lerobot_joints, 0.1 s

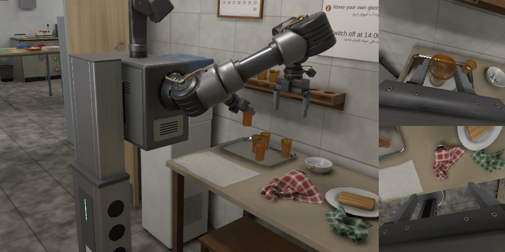R joints 131 42 -116 110 -84 29 152, 479 -326 337, 0 0 -100, 0 -100 0, 110. L joints 52 9 -49 98 -33 -86 83, 680 43 219, 85 -1 -53, -1 -100 0, 53. Torso joints 701. Base. Camera -635 -1086 689, 61 73 -31, 77 -64 2
{"right_j1.pos": 130.8, "right_j2.pos": 42.4, "right_j3.pos": -115.5, "right_j4.pos": 109.9, "right_j5.pos": -83.7, "right_j6.pos": 28.6, "right_j7.pos": 152.4, "right_grip.pos": 100, "left_j1.pos": 52.2, "left_j2.pos": 9.1, "left_j3.pos": -49.3, "left_j4.pos": 97.8, "left_j5.pos": -33.5, "left_j6.pos": -86.3, "left_j7.pos": 82.8, "left_grip.pos": 48, "t1.pos": 701.0, "forward.pos": 0.0, "left.pos": 0.0, "turn_left.pos": 0.0}

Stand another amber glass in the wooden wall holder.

{"right_j1.pos": 130.9, "right_j2.pos": 42.4, "right_j3.pos": -115.5, "right_j4.pos": 109.9, "right_j5.pos": -83.7, "right_j6.pos": 28.6, "right_j7.pos": 152.4, "right_grip.pos": 100, "left_j1.pos": 49.9, "left_j2.pos": 7.0, "left_j3.pos": -35.9, "left_j4.pos": 99.5, "left_j5.pos": -39.1, "left_j6.pos": -88.0, "left_j7.pos": 75.2, "left_grip.pos": 46, "t1.pos": 700.7, "forward.pos": 0.0, "left.pos": 0.0, "turn_left.pos": 0.0}
